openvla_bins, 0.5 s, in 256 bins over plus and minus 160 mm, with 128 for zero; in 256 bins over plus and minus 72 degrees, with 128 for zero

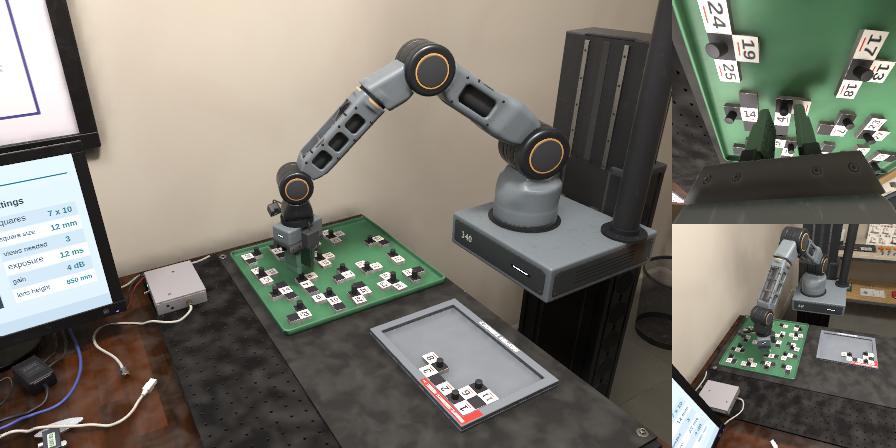R -78 85 1192, 3 89 45, 69 -34 64, 26. Base. Camera 1441, -4 -89 -45

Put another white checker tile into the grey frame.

129 136 131 128 128 128 70 128 128 128
